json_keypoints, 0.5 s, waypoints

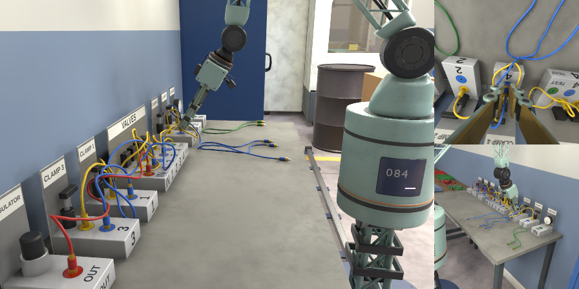R -38 -690 932, 4 -51 -86, 100 5 2, 12. Camera 1160 -372 1249, -94 -16 -31, -17 99 -1
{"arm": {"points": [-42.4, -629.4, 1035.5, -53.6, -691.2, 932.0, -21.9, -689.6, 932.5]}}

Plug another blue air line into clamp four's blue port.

{"arm": {"points": [-42.6, -630.8, 1023.4, -48.2, -692.0, 919.9, -28.2, -691.0, 920.2]}}
